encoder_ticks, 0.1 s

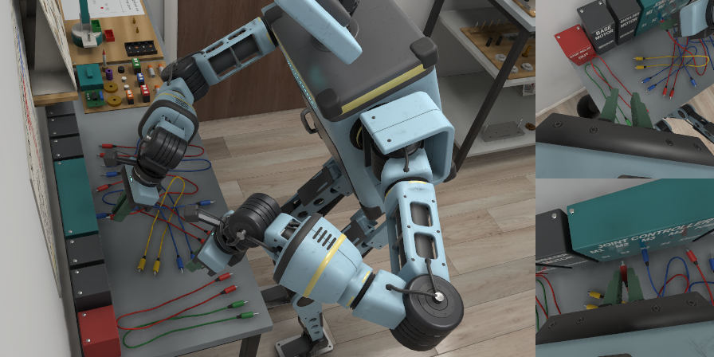R joints 90 1 -70 83 30 -94 68, 583 52 88, 50 0 -87, 0 -100 1, 11. L joints 100 75 -68 127 84 -67 10, 470 277 181, 36 -33 -87, -67 -74 0, 23. Torso joints 386. Base. Camera 668 898 1110, -32 -62 -72, -94 33 13
3076,2056,1257,2990,2388,978,2822,11,3186,2898,1272,3494,2999,1285,2157,23,386,0,0,2048

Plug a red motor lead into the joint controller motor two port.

3076,2058,1258,2988,2389,980,2819,0,3186,2898,1272,3494,2999,1285,2157,23,386,0,0,2048
